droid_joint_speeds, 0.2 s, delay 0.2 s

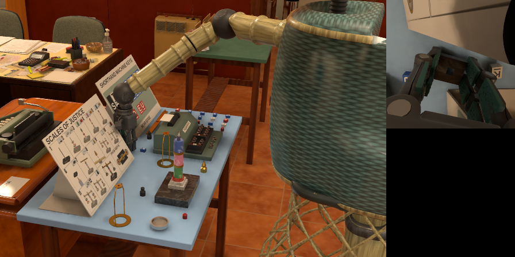R joints 88 32 57 77 -83 -57 -40, 847 -230 25, 0 -1 -100, 99 -14 0, 39. Torso joints 804. Base. Camera -141 1404 997, 35 -83 -42, -92 -40 3

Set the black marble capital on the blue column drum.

[0.36, 0.18, -0.06, 0.57, -0.02, -0.12, 0.16, 0.70, -0.022, 0.000, 0.000, 0.00]
